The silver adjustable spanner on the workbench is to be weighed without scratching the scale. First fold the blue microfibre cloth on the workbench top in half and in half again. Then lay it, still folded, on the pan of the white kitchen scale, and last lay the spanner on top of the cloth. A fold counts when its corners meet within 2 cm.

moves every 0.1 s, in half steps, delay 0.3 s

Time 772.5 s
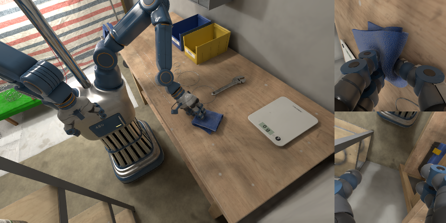C553 R409613330500600500570500571079t500449616i515551617m485550618e343528356 L513650357560570460442572539012t500516616i515480623m485483623e478562437

hold
Lt500499500i500503499m500501500
Lt500495500i500507497m500509496
Li500507497
Lt500495500
Lt500499500
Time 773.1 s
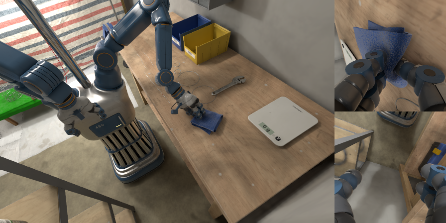C553 R409613330500600500570500571079t500449616i515551617m485550618e343528356 L513650357560570460442572539007t500517616i515487621m485486622e478562437

Lt500500499m500501500
Lt500498499i500503499
Lt500491495i499506497m501506497
Lt500486492i499511494m501511494
Lt500483489i499514492m501514492
hold
Lm500513493
L500498500497502496500
L497498501493504492500
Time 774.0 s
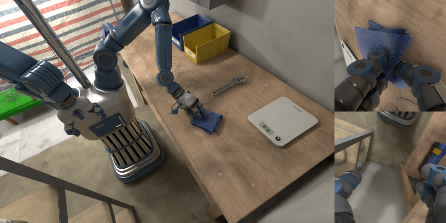C553 R409613330500600500570500571079t500449616i515551617m485550618e343528356 L513650357560570460442572539000t500513616i515490620m485490620e478562437

L496496500490508485500
L496492500487510482500e512534533
L496492500483510480500t500486491e513540536
L496492500483510480500e512540533
L496494500487508482500
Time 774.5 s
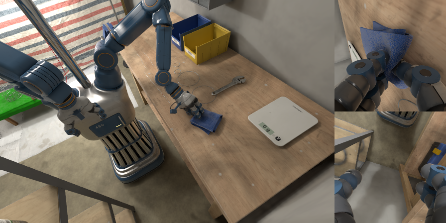C553 R409613330500600500570500571079t500449616i515551617m485550618e343528356 L512649357564561452451580536000t500513616i516490620m484491620e480567442

L497494501491506486500
L498496499493504492500
hold
hold
hold
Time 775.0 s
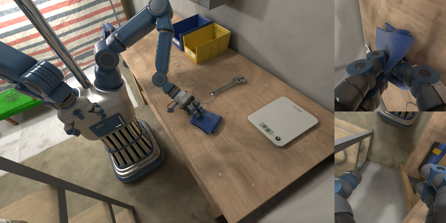C553 R409613330500600500570500571079t500449616i515551617m485550618e343528356 L511648357568546442465589530000t500512616i516489621m484490620e482575448

Lt500490493i500510494m501509494
L502498501t500504498i500497498m501496498
Lt500515500i500483498m501482498
L501498498t500518501i499480498m501480497
L501496498t500521501i499479498m501479498
Lt500514500i499486498
L502498501i500493499m500492500
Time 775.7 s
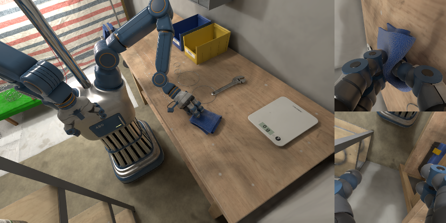C553 R409613330500600500570500571079t500449616i515551617m485550618e343528356 L511648356568545442466589529012t500518615i516484619m484484619e482575448

Lt500506500
L500502500t500505500m500499500
Lt500505500
L500502500
hold
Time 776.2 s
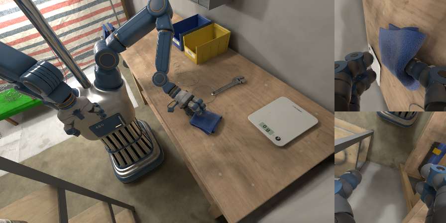C553 R409613330500600500570500571079t500449616i515551617m485550618e343528356 L512647356568545442466589529043t500533615i515468617m485468618e482574448

Lt500502501
hold
hold
L487502511t500500501
L475502521t500499500
L470502527
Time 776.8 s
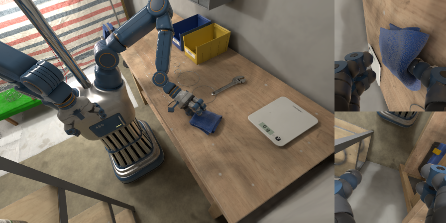C553 R409613330500600500570500571079t500449616i515551617m485550618e343528356 L512646356568545442466589529046t500537616i515468617m485467617e482574447

L470500527e492496520
L471494525502498505500t500499500e486482518
L475486521502496513500
L485474512503492520500
L495468504506488528500
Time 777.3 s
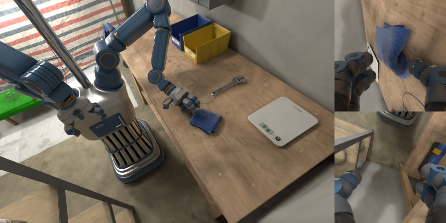C553 R409613330500600500570500571079t500449616i515551617m485550618e343528356 L505646362567547443464588529045t500535616i515468617m485467617e479571451

L501464498506488532500
L502462496506488532500
L504466497507484531500
L507470495507482531500
L511476492505482530500
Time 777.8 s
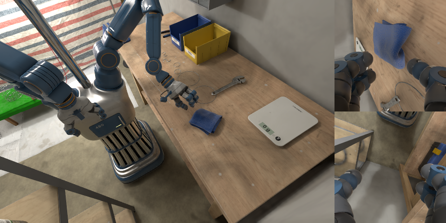C553 R409613330500600500570500571079t500449616i515551617m485550618e343528356 L503638364559565452440575528044t500535616i515468618m485467617e466550446

L514478491506480528500
L515484492507478526500
L516490491507476526500
L517496489507476526500
L517498489508476524500
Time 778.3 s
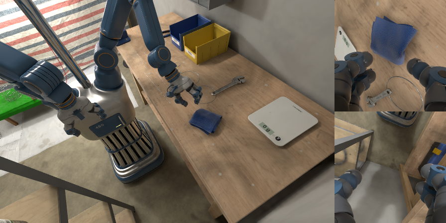C553 R409613330500600500570500571079t500449616i515551617m485550618e343528356 L507631361547581465419555519044t500535616i515468618m485467617e457539436

L519500490508474524500
L519500490508474524500e544540489
L520502488507474522500
L522502489507474522500
L520500488508474523500
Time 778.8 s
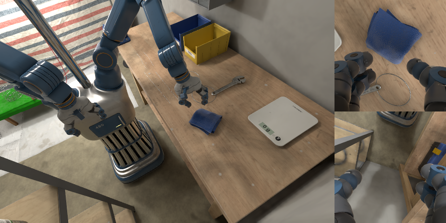C553 R409613330500600500570500571079t500449616i515551617m485550618e343528356 L512630358533592480406533501044t500535616i515468618m485467617e467547433

L520500488508476523500
L520500488507476522500
L520500488507474522500
L519500490507476522500
L516500491506480519500
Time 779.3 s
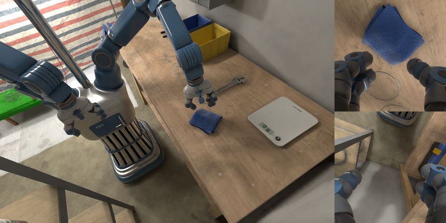C553 R409613330500600500570500571079t500449616i515551617m485550618e343528356 L518631355515599493403513479044t500535616i515468618m485467617e476558426

L513502493504484514500
L509502496504488509500
hold
hold
hold
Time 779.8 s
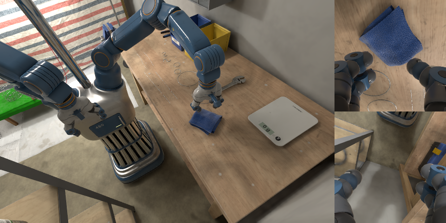C553 R409613330500600500570500571079t500449616i515551617m485550618e343528356 L522631352500600500407500463044t500535616i515468618m485467617e481566418

hold
hold
L501498494502494496500
L502500488505490491500
L502502483508484489500
L502502479510480485500
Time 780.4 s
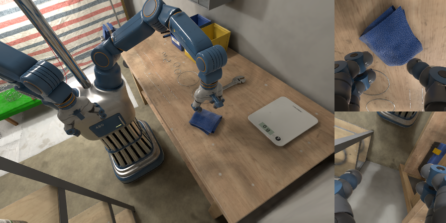C553 R409613330500600500570500571079t500449616i515551617m485550618e343528356 L522631352501600500408501461044t500535616i515468618m485467617e481566417

L502502474511476483500
L502502471512476481500
L503502472514476482500
L503502472514476482500
L503504472512476481500
